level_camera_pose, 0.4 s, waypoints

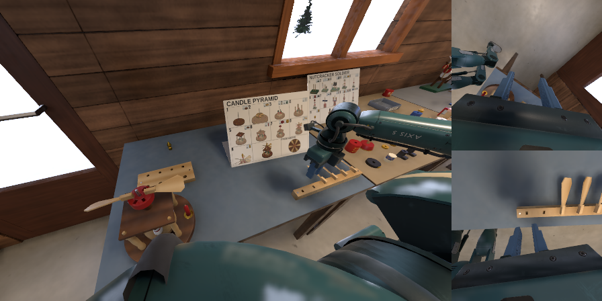R 296 405 319, 3 100 -3, 86 -1 51, 22. L -543 263 36, 1 100 0, -73 0 68, 51. Base. Head -20 43. Camera 548, 0 69 73, 100 0 0
R574601330503600497586499551022 L364566259501600500427500568051 B500500500 E500500

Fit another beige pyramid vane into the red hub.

R596610340504600496593498536022 E499500
